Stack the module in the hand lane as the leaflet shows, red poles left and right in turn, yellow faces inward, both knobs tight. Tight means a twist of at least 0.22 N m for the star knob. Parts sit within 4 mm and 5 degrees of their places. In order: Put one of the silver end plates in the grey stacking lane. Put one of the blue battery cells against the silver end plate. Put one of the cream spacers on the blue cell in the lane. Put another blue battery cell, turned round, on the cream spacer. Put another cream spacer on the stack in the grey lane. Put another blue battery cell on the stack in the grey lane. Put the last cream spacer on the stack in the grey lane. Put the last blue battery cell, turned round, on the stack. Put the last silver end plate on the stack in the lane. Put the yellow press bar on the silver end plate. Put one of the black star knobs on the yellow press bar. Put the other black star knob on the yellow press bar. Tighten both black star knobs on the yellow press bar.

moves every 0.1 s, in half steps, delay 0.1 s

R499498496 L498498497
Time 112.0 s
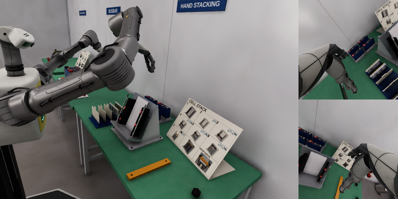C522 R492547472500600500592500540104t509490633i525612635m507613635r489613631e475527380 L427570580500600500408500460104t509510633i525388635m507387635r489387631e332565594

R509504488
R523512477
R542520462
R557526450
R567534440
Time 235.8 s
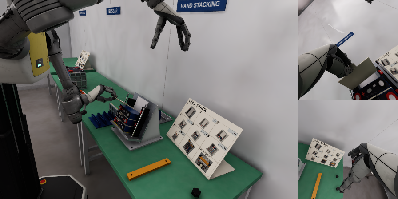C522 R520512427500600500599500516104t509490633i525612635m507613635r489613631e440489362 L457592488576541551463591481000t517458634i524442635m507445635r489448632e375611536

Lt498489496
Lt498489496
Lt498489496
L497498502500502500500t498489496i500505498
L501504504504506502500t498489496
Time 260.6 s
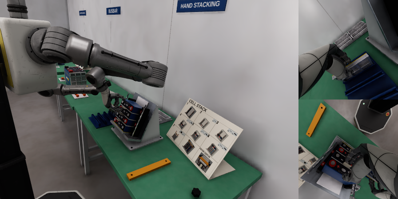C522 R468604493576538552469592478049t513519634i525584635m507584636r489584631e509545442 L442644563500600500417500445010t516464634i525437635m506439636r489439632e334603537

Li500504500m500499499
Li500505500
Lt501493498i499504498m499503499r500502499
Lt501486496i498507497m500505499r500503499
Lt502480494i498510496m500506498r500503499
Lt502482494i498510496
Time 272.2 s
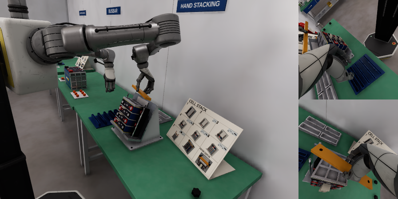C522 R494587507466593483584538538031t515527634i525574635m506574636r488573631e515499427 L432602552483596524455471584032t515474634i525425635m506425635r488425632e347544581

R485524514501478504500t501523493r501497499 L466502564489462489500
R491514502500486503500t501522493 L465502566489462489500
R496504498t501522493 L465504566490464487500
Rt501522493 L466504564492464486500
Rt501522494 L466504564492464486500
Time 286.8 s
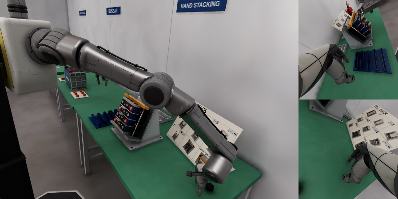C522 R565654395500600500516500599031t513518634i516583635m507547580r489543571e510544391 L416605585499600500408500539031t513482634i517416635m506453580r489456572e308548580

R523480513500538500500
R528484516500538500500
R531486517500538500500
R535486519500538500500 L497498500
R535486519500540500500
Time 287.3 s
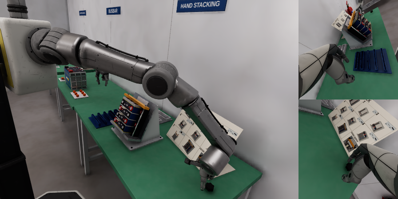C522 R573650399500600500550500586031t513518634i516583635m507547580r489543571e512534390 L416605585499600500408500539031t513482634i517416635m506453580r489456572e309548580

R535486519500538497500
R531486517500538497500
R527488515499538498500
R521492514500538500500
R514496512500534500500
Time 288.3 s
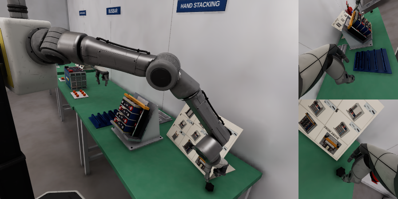C522 R583649404500600500585500553031t513518634i516583635m507547580r489543571e513529394 L416605585500600500408500539031t513482634i517416635m506453580r489456572e308548580

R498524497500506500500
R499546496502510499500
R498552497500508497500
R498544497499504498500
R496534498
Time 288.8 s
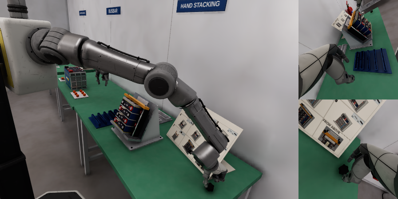C522 R583658403500600500588500548031t513518634i516583635m507547580r489543571e512540396 L416605585500600500408500539031t513482634i517416635m506453580r489456572e308548580

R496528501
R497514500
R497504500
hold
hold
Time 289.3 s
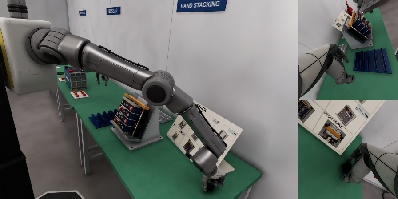C522 R583663404500600500588500548031t513518634i516583635m507547580r489543571e511545398 L416605585500600500408500539031t513482634i517416635m506453580r489456572e308548580

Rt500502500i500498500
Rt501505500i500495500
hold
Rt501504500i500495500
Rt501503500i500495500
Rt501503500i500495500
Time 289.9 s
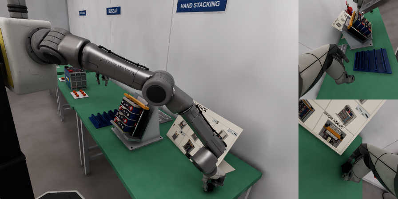C522 R583663404500600500588500548023t514523634i516578635m507547580r489543571e511545398 L416605585500600500408500539031t513482634i517416635m506453580r489456572e308548580

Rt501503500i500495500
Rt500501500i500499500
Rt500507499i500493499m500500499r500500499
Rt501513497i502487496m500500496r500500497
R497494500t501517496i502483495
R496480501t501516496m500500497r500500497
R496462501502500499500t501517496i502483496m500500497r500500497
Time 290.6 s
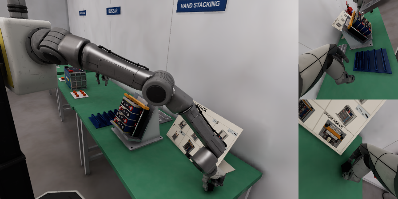C522 R583663404500600500588500548019t514525634i517574635m507547577r489543569e511545398 L416605585500600500408500539031t513482634i517416635m506453580r489456572e308548580

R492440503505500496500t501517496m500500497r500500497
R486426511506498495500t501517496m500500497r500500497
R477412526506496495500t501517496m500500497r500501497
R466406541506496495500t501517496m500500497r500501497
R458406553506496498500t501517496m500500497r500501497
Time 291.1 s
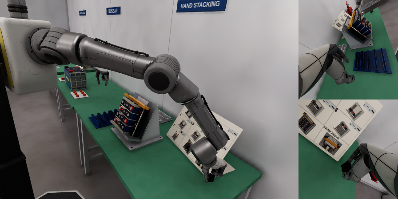C522 R581648406504600503587495549019t514526634i517574635m507547572r489544564e512528389 L416605585499600500408500539031t513482634i517416635m506453580r489456572e308548580

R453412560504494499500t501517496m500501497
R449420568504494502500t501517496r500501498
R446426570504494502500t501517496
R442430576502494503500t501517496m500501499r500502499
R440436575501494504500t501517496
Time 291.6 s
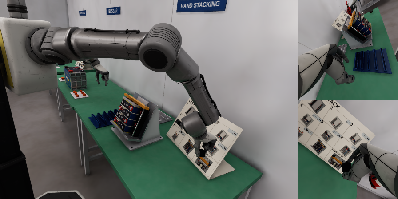C522 R571626422505600506585492552019t514526634i517574635m507548568r489545561e507508376 L416605585500600500408500539031t513482634i517416635m506453580r489456572e309548580

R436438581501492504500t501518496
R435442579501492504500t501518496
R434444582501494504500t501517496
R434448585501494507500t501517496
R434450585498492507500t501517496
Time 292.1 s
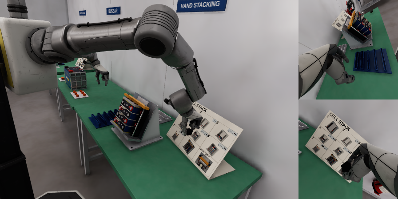C522 R556611442502600507582494557020t514526634i517574635m507549568r489547560e504499373 L416605585499600500408500539031t513482634i517416635m506453580r489456572e309548580

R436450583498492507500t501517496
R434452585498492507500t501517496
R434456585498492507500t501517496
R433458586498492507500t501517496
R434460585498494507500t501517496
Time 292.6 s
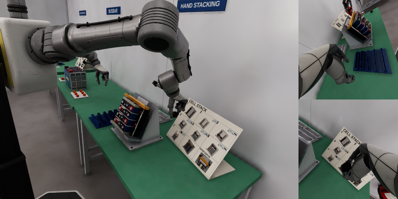C522 R540599463496600505579500562020t514526634i517574635m507549568r489547560e506497377 L416605585499600500408500539031t513482634i517416635m506453580r489456572e309548580

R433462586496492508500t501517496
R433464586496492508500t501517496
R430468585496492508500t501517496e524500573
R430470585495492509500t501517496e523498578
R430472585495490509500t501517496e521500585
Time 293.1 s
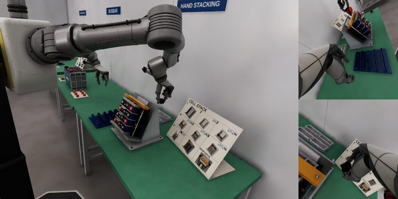C522 R523590485490599501574507567020t514526634i517574635m507549568r489547560e511497390 L416605585499600500408500539031t513482634i517416635m506453580r489456572e309548580

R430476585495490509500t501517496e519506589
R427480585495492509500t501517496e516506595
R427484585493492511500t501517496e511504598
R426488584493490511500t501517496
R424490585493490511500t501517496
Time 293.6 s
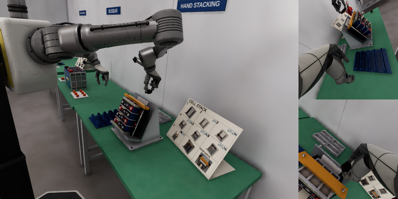C522 R505585507481598495568517571020t514526634i517574635m507549568r489547560e515497412 L416605585499600500408500539031t513482634i517416635m506453580r489456572e308548580

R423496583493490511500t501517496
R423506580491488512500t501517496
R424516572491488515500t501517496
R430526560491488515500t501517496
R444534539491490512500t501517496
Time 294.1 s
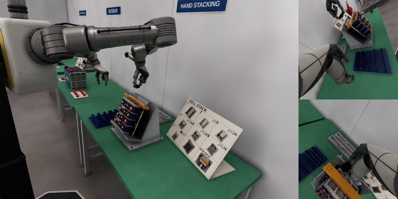C522 R485585528472595484558530576020t514526634i517574635m507549568r489547560e514501438 L416605585500600500408500539031t513482634i517416635m506453580r489456572e308548580

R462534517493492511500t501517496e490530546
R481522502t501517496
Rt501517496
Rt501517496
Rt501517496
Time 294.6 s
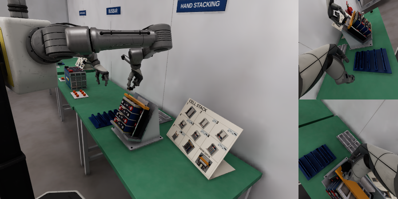C522 R477592533466591477551538577020t514526634i517574635m507549568r489547560e512507448 L416605585500600500408500539031t513482634i517416635m506453580r489456572e308547580

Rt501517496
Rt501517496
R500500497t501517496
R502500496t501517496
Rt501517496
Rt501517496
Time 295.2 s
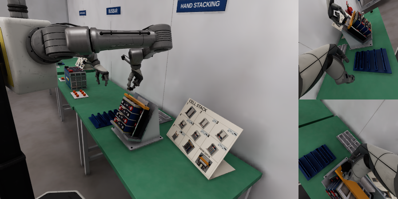C522 R477592533466591478551538577020t514526634i517574635m507549568r489547560e512507448 L416605585500600500408500539031t513482634i517416635m506453580r489456572e308548580

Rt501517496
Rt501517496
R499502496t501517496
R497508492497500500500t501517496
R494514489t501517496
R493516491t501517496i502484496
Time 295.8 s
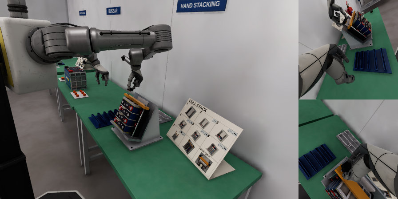C522 R477593532466591477551539577020t514526634i517574635m507549568r489547560e512507448 L416605585500600500408500539031t513482634i517416635m506453580r489456572e308548580

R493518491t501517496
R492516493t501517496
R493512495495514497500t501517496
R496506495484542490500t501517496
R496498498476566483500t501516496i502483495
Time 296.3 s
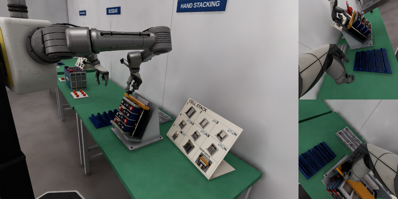C522 R475598531466591476557540572019t515527634i517574635m507549568r489547560e511509449 L416605585500600500408500539031t513482634i517416635m506453580r489456572e308548580

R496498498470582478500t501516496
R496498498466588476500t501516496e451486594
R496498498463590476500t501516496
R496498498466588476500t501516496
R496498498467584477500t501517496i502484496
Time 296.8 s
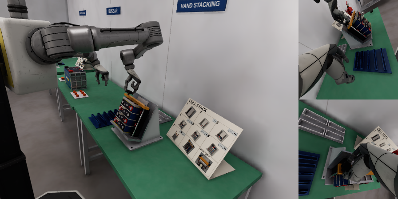C522 R475598531466591477593536502019t515526634i517574635m507549568r489547560e502505468 L416605585500600500408500539031t513482634i517416635m506453580r489456572e308548580

R496498498472570481500t501517496
R496498498480550488500t501517496
R498498497488528491500t501516496
R499498498495512497500t501516496i502483495
Rt501516496
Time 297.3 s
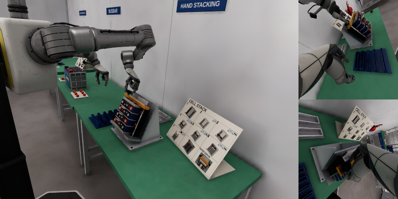C522 R475597531466591476587521455019t515527634i517574635m507549568r489547560e494509480 L416605585500600500408500539031t513482634i517416635m506453580r489456572e308548580

Rt500510498i501488497
Rt500512497i501486497
Rt500506499i501493499
Rt500501500i501500500
Rt500499500i501500500
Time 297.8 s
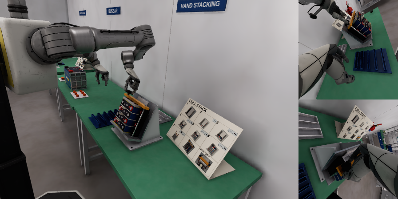C522 R475597531466591476587521454020t515526634i516576636m507549568r489547560e494509480 L416605585500600500408500539031t513482634i517416635m506453580r489456572e308548580

hold
Rt500499500i500500499
Rt500499500
Rt499495500i500504500m500500501
Rt499494500i500507500m500499506r500498505
Rr500497507
Ri500502500m500500506r500497507
Rm500500506r500499506
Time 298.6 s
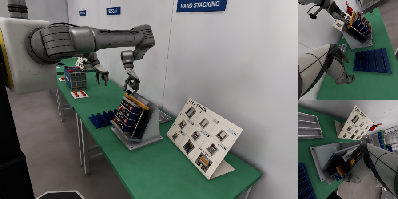C522 R475597531466591476587521454030t513520634i517584635m507548574r489544567e494509480 L416605585500600500408500539031t513482634i517416635m506453580r489456572e308548580

Rt500499500m500499506
R503488498r500500503
R510470503
R517458505503496500500m500500501
R520458502504490502500
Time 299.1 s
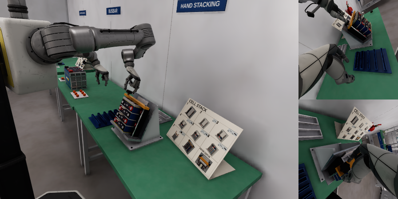C522 R476594532466591476587521455030t513519634i517583635m507547580r489543571e494507480 L416605585500600500408500539031t513482634i517416635m506453580r489456572e308548580

R528466483505480503500
R541472458508472507500
R553482431511468507500
R559492410511468507500
R561500399509472508500e552478391
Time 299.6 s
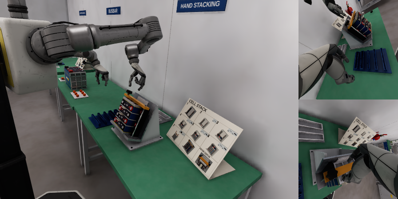C522 R486587523467591475593527475030t513519634i517583635m507547580r489543571e501500468 L416605585500600499408500539031t513482634i517416635m506453580r489456572e308548580

R558506396506476508500
R557512397505478506500
R554516397504478505500
R552518398504480505500
R548522396504482505500
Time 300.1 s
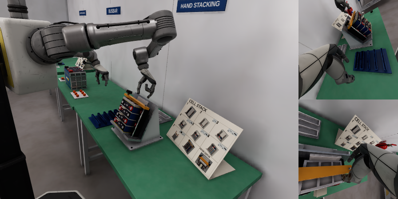C522 R501590497468591474594533498030t513519634i517583635m507547580r489543571e512496439 L416605585500600500408500539031t513482634i517416635m506453580r489456572e308548580

R547524395505484503500
R547526395504484502500e503498396
R544526397504484502500e496498401
R541528397504486502500e490500403
R540532395504486502500
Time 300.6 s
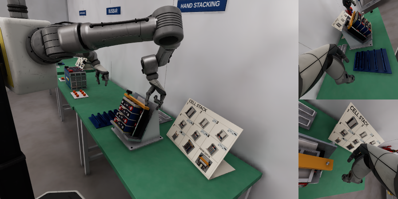C522 R514598468469591472592536514030t513519634i517583635m507547580r489543571e514495405 L416605585500600500408500539031t513482634i517416635m506453580r489456572e308548580

R537534395503486500500
R536534396504486499500
R534536394504486499500
R533538396506486501500
R531538397506488501500
